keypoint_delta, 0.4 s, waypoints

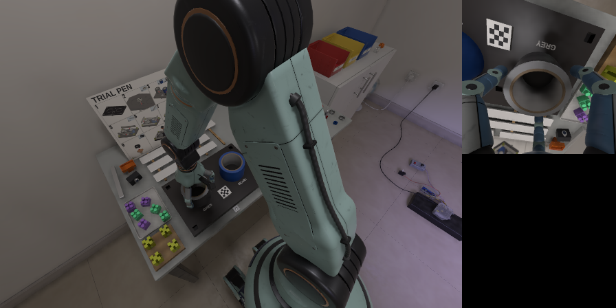R -131 630 317, 0 100 -1, -91 -1 -41, 112, tips 0 -65 147, 56 31 147, -56 32 147. Base. Camera 710, 0 80 60, 100 0 0

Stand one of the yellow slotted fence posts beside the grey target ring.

R498458497494499499506499502t500506500i496498500m505498500 B500500500
